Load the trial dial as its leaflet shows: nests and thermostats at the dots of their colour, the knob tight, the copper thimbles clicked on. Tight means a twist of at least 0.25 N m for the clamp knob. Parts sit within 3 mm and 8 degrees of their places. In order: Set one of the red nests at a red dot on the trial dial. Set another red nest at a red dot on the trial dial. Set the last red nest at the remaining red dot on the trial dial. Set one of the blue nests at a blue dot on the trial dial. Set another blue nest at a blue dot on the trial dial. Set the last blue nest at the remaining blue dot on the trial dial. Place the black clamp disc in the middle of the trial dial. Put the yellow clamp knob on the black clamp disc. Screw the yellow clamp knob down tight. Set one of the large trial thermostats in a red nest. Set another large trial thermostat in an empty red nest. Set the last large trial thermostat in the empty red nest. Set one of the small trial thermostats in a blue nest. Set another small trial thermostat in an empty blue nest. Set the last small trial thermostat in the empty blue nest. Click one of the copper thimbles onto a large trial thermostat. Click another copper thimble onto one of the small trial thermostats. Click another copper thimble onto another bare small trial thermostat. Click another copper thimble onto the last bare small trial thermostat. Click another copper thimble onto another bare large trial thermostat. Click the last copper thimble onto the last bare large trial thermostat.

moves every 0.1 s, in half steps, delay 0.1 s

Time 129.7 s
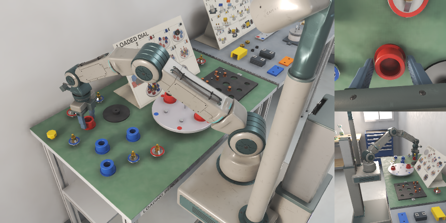C541 R420721488500600500536500593057e490626449

hold
R500500500
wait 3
R509476500
R522452499
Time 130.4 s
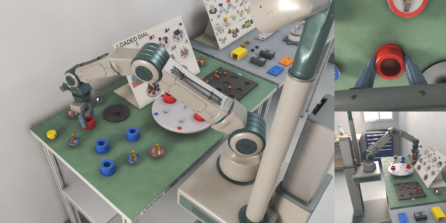C541 R420720488500600500536500593047e491625449

R561436496
R597438493
R621448493
R629460491
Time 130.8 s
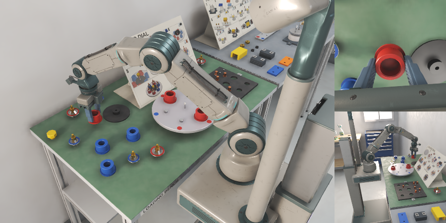C541 R434709487500600500536500593047e504608445

R633472491
R635476492
R635480492
R636484490
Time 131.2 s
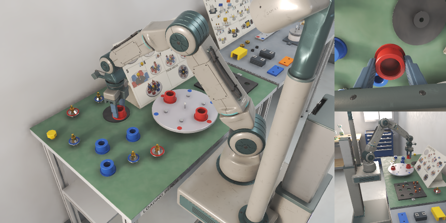C541 R461703485500600501536500593047e523594442

R636488490498500499500
R636490490
R635494492
R633496491
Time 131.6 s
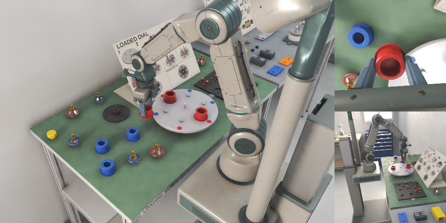C541 R488701483499600500536500593047e543586438

R622500491
R606504492
R579510495
R552510497
